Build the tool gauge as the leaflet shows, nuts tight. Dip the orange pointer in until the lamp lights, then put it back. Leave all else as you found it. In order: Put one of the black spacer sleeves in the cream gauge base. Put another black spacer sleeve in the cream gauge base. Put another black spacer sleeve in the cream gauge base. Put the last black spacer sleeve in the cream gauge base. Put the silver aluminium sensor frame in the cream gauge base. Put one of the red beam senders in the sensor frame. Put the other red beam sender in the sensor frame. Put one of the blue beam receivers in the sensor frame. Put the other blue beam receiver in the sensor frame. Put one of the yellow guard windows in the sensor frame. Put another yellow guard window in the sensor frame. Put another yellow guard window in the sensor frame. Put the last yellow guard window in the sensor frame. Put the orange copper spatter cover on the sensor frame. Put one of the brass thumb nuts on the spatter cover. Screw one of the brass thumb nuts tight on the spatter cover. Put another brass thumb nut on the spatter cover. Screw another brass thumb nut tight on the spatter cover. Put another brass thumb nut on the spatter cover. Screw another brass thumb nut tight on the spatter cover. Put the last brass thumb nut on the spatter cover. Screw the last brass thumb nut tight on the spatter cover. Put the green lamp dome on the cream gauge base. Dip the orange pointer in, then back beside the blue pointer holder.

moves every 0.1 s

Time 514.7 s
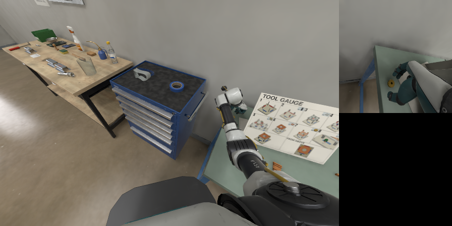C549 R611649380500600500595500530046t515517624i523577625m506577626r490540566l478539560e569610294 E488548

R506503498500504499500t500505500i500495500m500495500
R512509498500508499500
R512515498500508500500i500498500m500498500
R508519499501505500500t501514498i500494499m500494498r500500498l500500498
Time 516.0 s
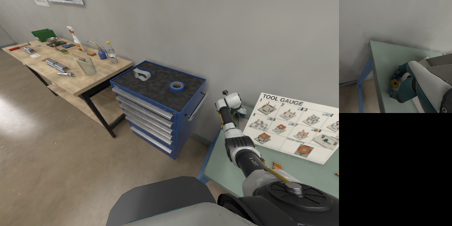C549 R616659380500600500598500521029t515525624i524568626m506569625r490540566l478539560e568608296 E488548

Rt500504500i500494500m500495500
Rt500504500i500494500m500495500
Rt500499500i500494500m501500500
Rt500501499i500498499m500499499
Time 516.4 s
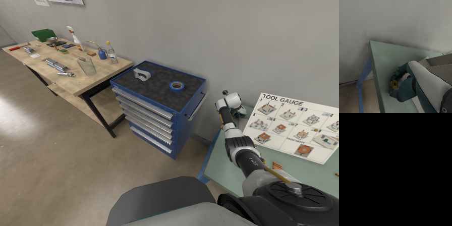C549 R616659380500600500598500521023t515526625i524562626m507566626r490540566l478539560e568608296 E488548

Rt501509498i499496498m500495498r500500499l501500499
Rt502518495i499494497m499492497r500500497l501500497
Rt501516496i499494498
R495494499r500500497l501500497
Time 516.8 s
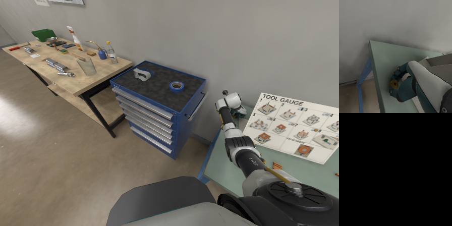C549 R616659380500600500598500521020t515528624i524562625m506565625r490540563l479539557e568608296 E488548

R486485500i499493498r500500497
R474480495l501500498
R462480485t501515496m500492497r500500497l500500498
R457484471499501500500t501516496i498492498l500500498
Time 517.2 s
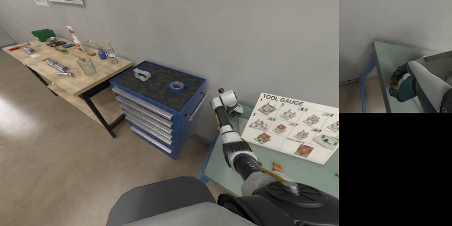C549 R607653378501600501598499521020t515528624i524561625m506565625r490540561l479539555e566612293 E488548

R460486460t502518495i498491498m500491497r500501497l500500498
R466484454499497501500t502519494i498490497m500490496l500501498
R472479453500491501500r500501498
R478474458499486501500r500501498l500501499
